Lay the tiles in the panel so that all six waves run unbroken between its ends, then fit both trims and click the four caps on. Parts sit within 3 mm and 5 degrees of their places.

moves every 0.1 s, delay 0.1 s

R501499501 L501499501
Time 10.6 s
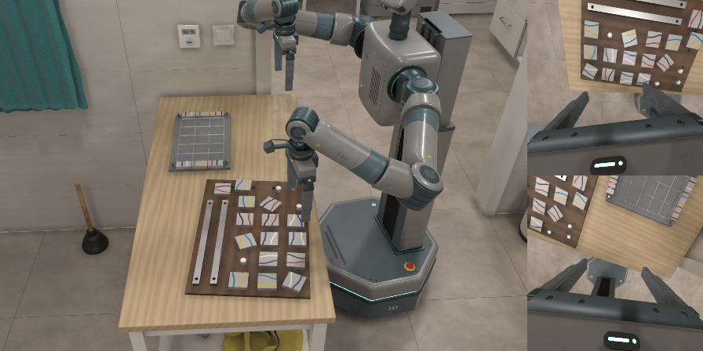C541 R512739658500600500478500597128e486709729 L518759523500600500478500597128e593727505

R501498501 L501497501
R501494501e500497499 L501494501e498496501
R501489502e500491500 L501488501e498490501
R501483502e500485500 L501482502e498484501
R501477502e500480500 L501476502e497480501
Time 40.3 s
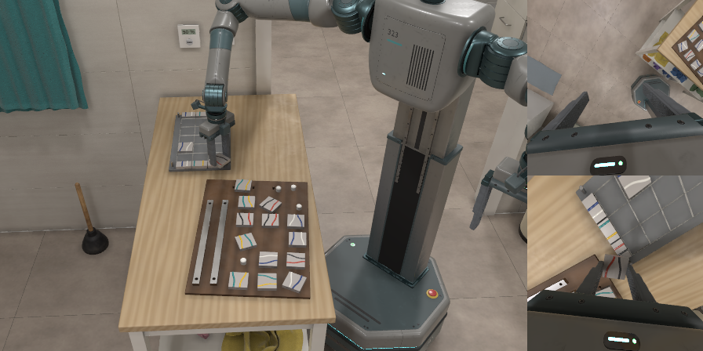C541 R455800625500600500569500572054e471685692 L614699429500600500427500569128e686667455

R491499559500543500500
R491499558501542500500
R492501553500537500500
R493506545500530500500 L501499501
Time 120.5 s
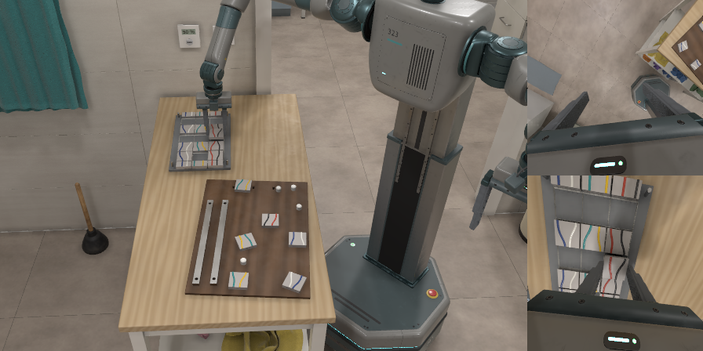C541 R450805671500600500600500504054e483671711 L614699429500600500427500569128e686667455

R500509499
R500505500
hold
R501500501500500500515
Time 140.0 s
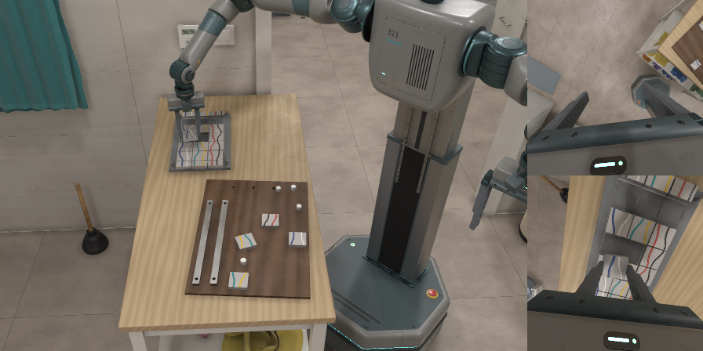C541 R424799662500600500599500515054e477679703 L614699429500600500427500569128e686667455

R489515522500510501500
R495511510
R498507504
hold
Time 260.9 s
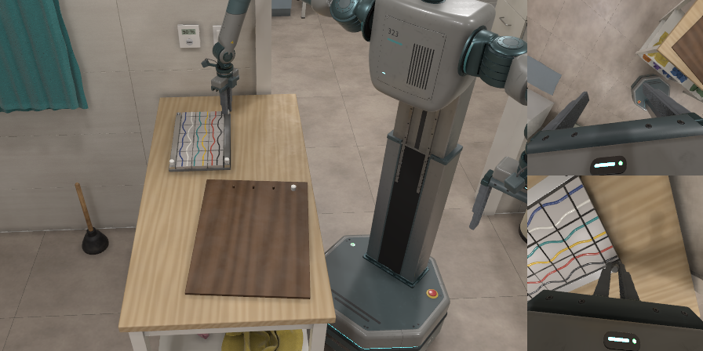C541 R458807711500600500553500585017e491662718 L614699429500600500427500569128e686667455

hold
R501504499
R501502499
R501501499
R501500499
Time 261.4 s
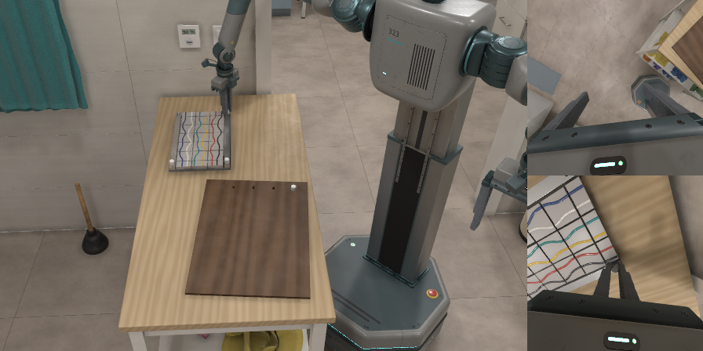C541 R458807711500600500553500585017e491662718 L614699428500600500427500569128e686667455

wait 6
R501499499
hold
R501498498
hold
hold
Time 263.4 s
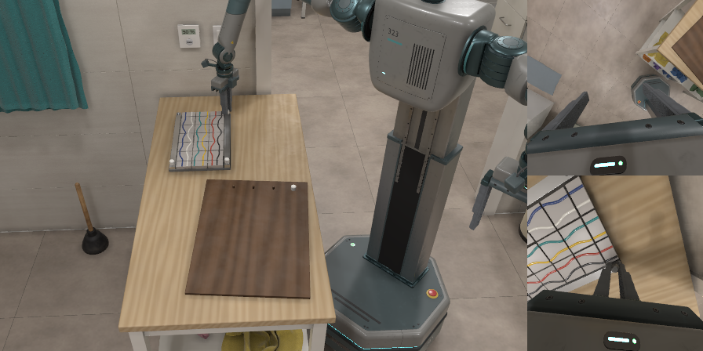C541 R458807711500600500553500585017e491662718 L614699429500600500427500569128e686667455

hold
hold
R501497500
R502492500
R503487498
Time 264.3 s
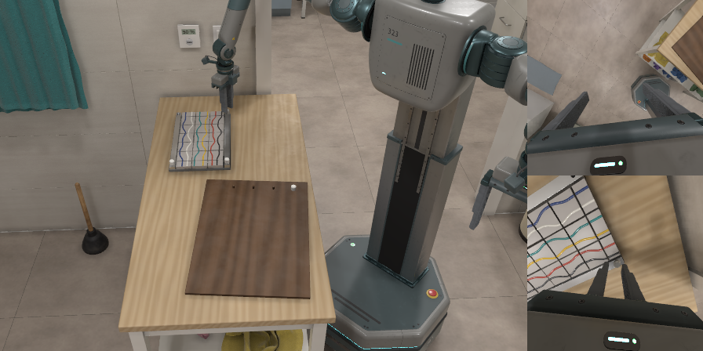C541 R459802708500600500553500585030e493658720 L614699429500600500427500569128e686667455

R532495434500496500500
R534498426500495500500
R536499424500495500500
R538500424500495500500
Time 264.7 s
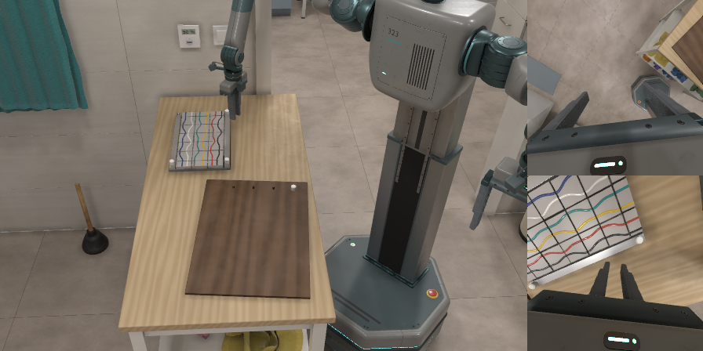C541 R469800688500600500549500587026e492657719 L614699429500600500427500569128e686667455

R539500425499495500500
R540500425499495500500
R540499425499495500500
R541499427500496500500
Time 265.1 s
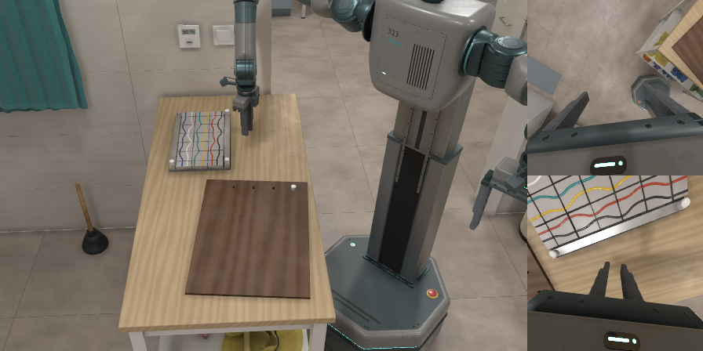C541 R480800665500600500544500590026e486666714 L614699429500600500427500569128e686667455

R541500429500495500500
R543502431500495500500e472551454
R543502430499495500500
R543500429499495500500
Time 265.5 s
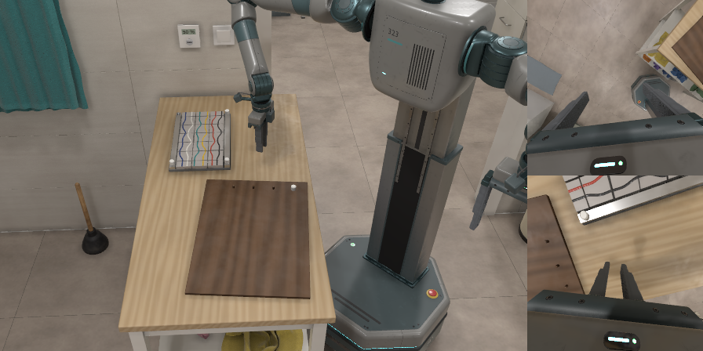C541 R495800637500600500538499592026e478682703 L614699428500600500427500569128e686667455

R543498428500495500500
R543497431500495500500
R542498437500496500500e489550426
R538499448500496500500e494541434
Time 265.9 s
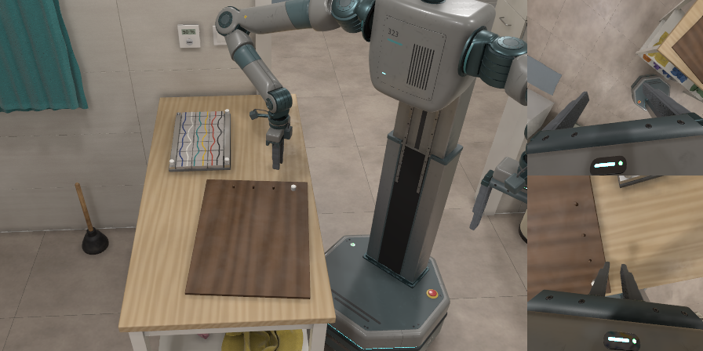C541 R509800612500600500533500594026e470701681 L614699428500600500427500569128e686667455

R529500463e498530449
R519501478e500519468
R510502490e500509483
R504503498e500504494
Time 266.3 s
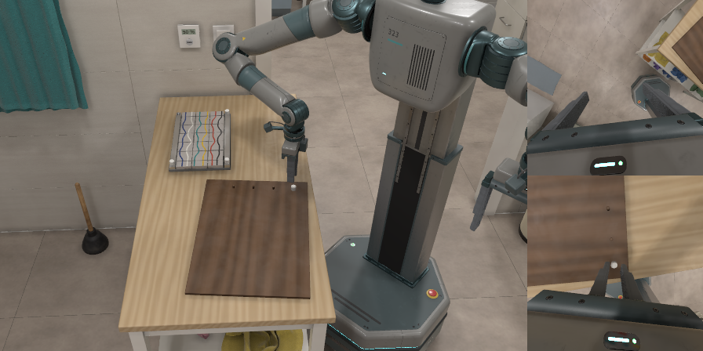C541 R519800597500600501530499596026e468713662 L614699428500600500427500569128e686667455

R501503501
R500502502
hold
hold
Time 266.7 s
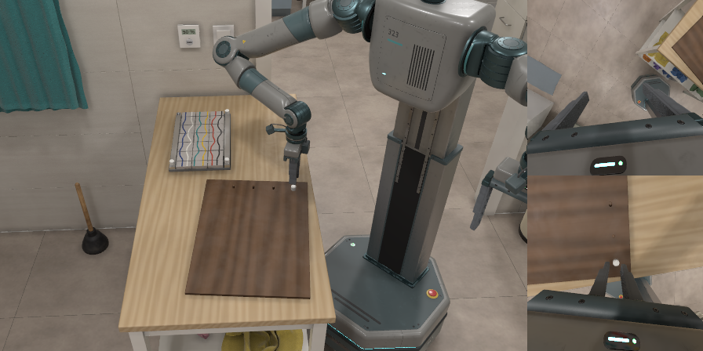C541 R520801596500600500530500596026e468714660 L614699428500600500427500569128e686667455

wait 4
R500500501
R500500502
hold
R500500502
hold
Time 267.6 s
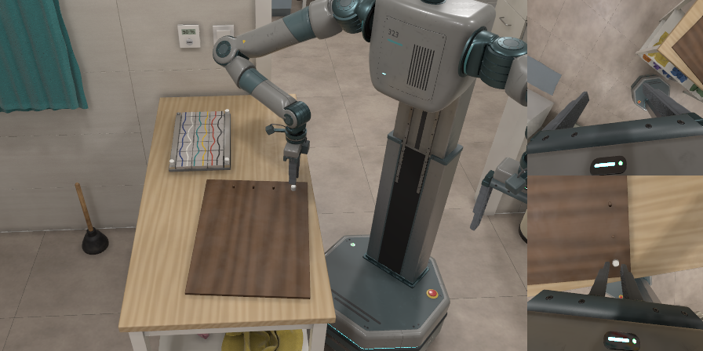C541 R520802597500600500530500596026e468714661 L614699428500600500427500569128e686667455

hold
R500506501500500500503
R500513502
R501519502500500500495
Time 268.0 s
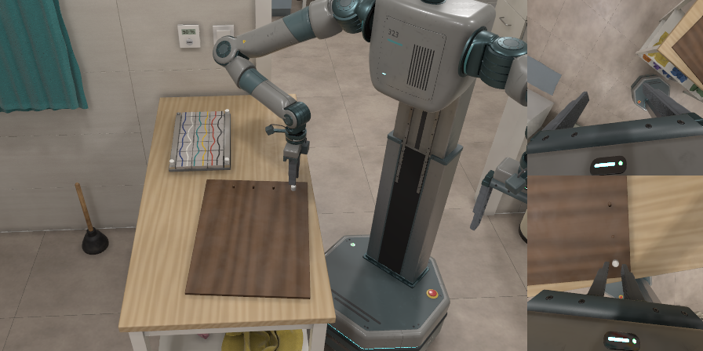C541 R520802597500600500530500596029e468714661 L614699428500600500427500569128e686667455

R501521501
R501518501
R501514501
R501508501
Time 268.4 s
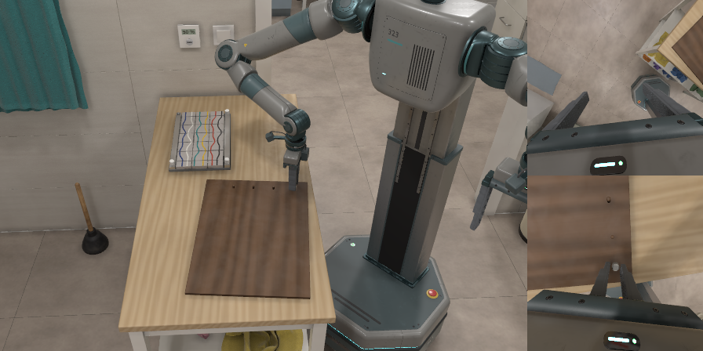C541 R520810597500600501530499596024e470717660 L614699428500600500427500569128e686667455

R501504501
hold
hold
hold
R500499501499500500484
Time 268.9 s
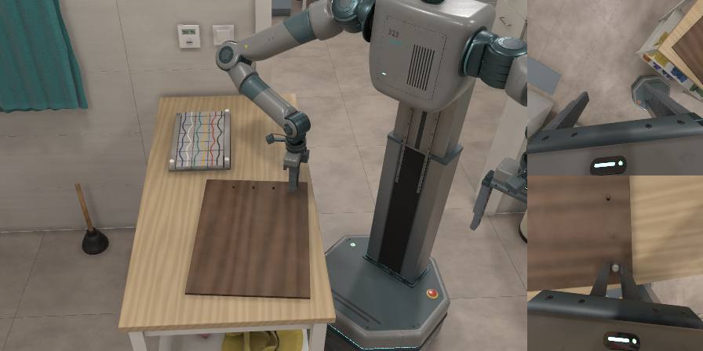C541 R520811597500600501530499596024e471718660 L614699428500600500427500569128e686667455

hold
hold
hold
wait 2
R500494502
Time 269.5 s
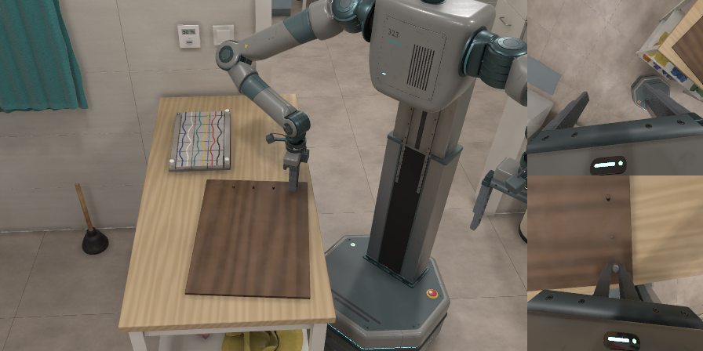C541 R520811597500600500530500596017e471718661 L614699428500600500427500569128e686667455

R500487504
R496475508
R489468514500501500500
R475471526500503500500
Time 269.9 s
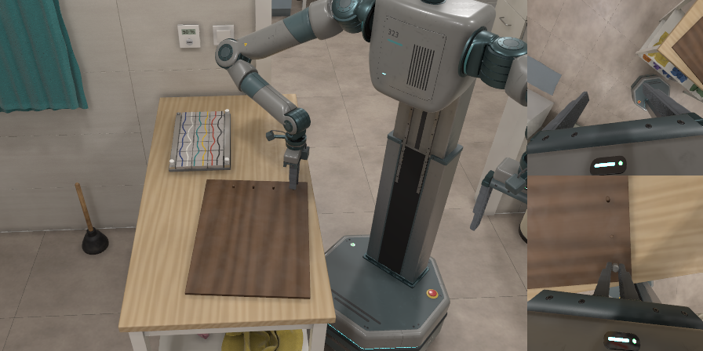C541 R520808598500600500530500596017e470716662 L614699428500600500427500569128e686667455

R461480539501505500500
R448490550500506500500
R442494556500507500500
R440498559500507500500
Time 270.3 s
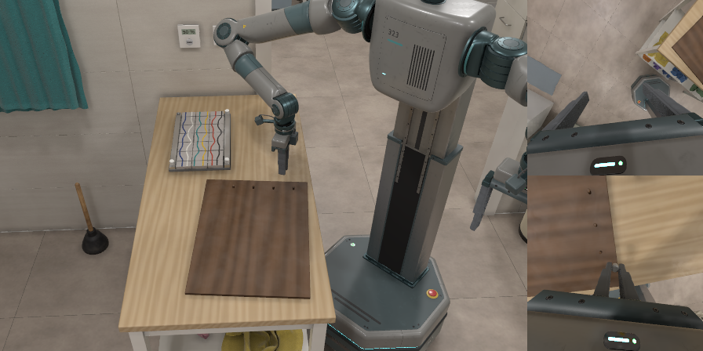C541 R509800609500600500534500594017e469703678 L614699428500600500427500569128e686667455

R440501560500508500500
R440502560500508501500
R440502561500508501500
R439499562500507501500
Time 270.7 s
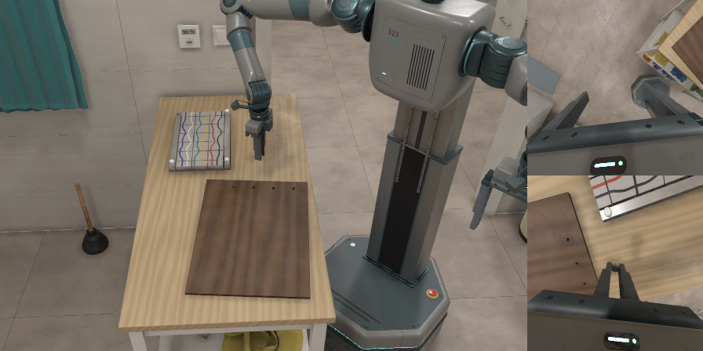C541 R489800629501600500542500591017e475685698 L614699429500600500427500569128e686667455

R438497563500507500500
R438497561500508501500
R438497559500508501500
R439498557500508501500
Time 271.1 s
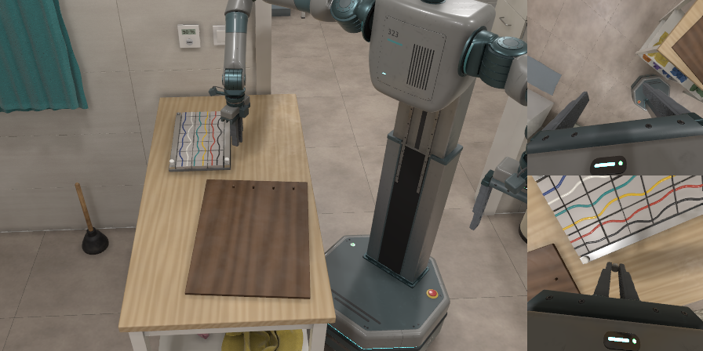C541 R468800650501600500550500587017e482672709 L614699429500600500427500569128e686667455

R439498557500507500500
R439499558500507501500
R440499559500507501500
R441499560500508501500
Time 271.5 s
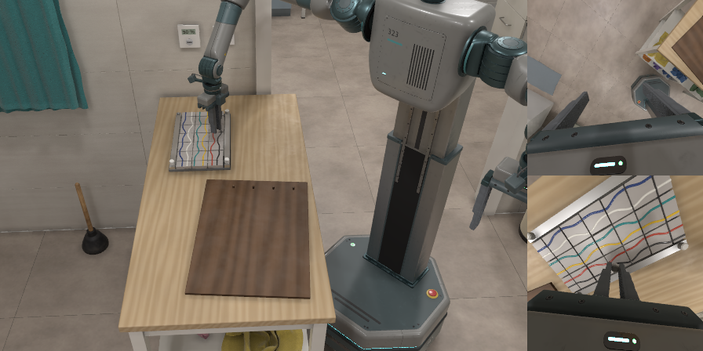C541 R447799670501600500558500582017e484668712 L614699429500600500427500569128e686667455

R441499559501508501500
R440500558501507501500
R440500556501507501500
R445500551500506501500
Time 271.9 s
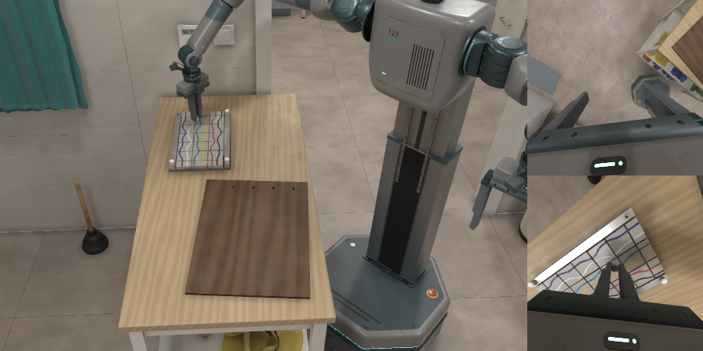C541 R427800691501600500565500576017e483671710 L614699429500600500427500569128e686667455

R453501543500506501500e482531473
R468505531501504501500
R481508519
R492508509
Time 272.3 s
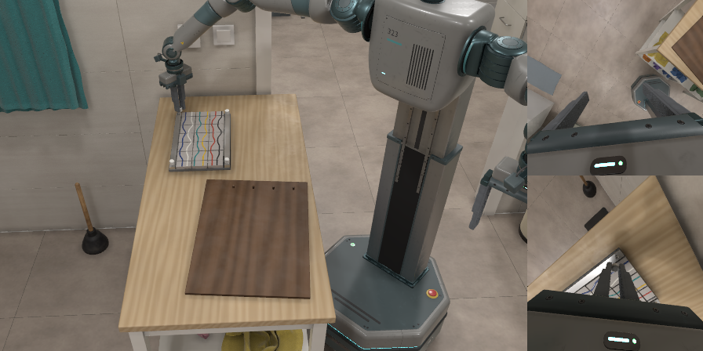C541 R410800706500600499570501571017e477681702 L613699429500600500427500569128e686667455

R499506504
hold
hold
hold
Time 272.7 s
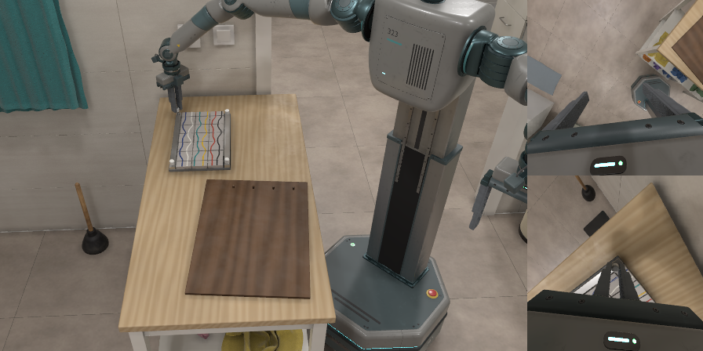C541 R407803709500600500570500571017e476685699 L614699429500600500427500569128e686667455

hold
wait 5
R502498499
hold
hold
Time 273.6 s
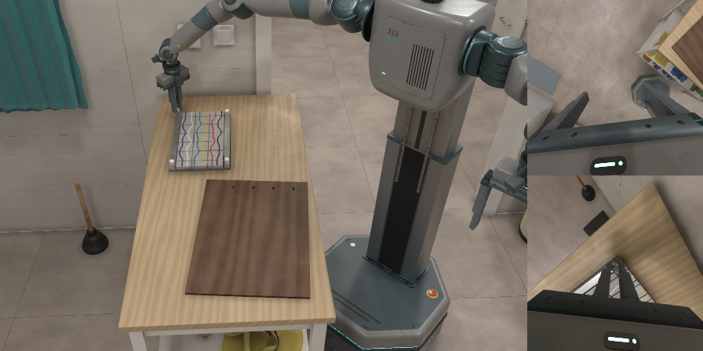C541 R408803709500600500570500571017e476685699 L614699429500600500427500569128e686667455

hold
R502499501
R503500501
R503503501
R503505501
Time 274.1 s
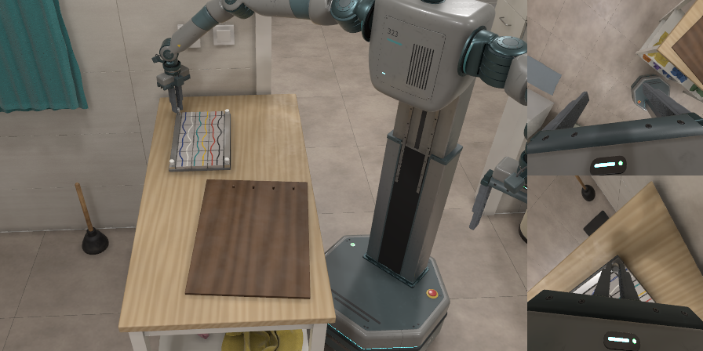C541 R408803709500600500570500571017e476685700 L614699429500600500427500569128e686667455

R503507501
R502508501
R502508500
R503509500
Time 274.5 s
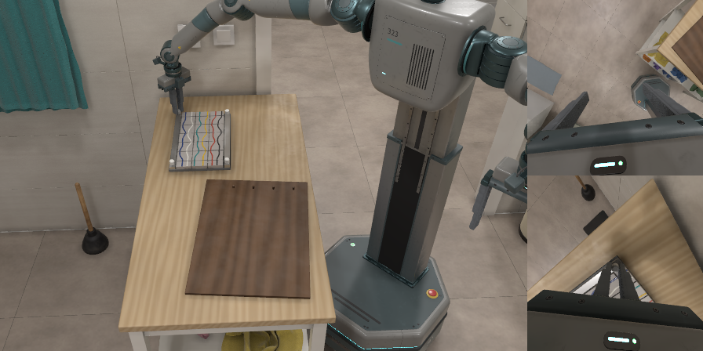C541 R408806709500600500570500571017e476686699 L614699429500600500427500569128e686667455

R503508500
R503506500
R504506499500500499500
hold
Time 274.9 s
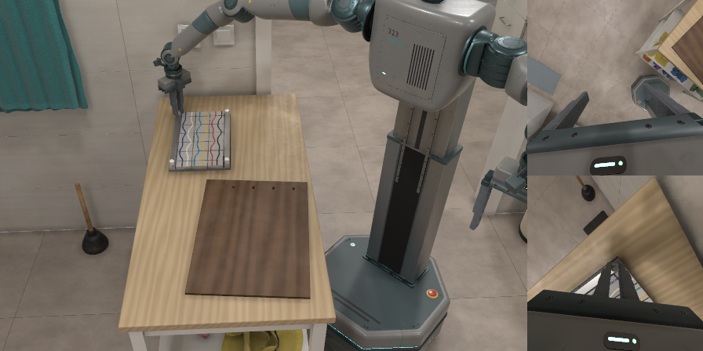C541 R408807709499600500571501571017e475688698 L614699428500600500427500569128e686667455

R504503500
R505501500
R504499500
R504498500
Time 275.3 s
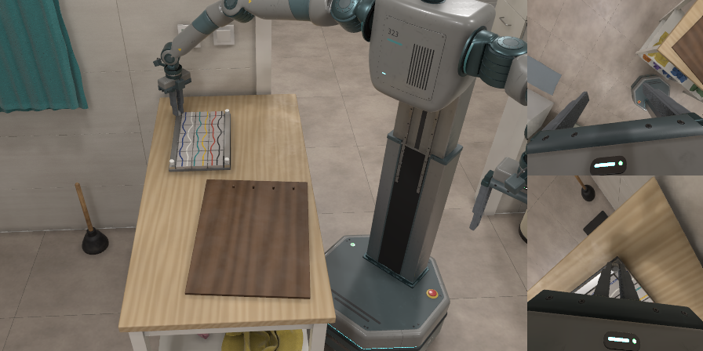C541 R408807709499600500571501571017e475688698 L614699429500600500427500569128e686667455

hold
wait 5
R503498501
hold
hold
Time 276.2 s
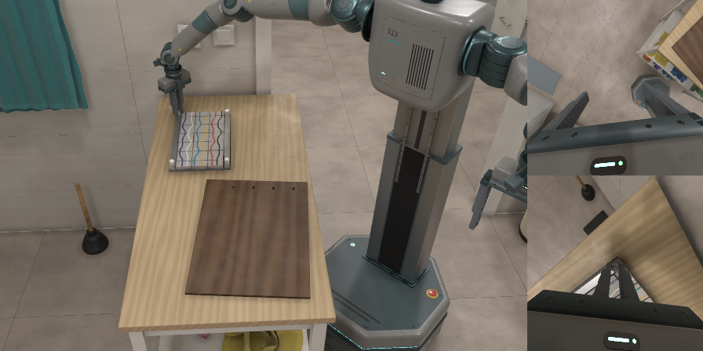C541 R408807709499600500571501571017e476687698 L613699429500600500427500569128e686667455

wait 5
R501498500500500500500
hold
hold
hold
R502498500500500500514
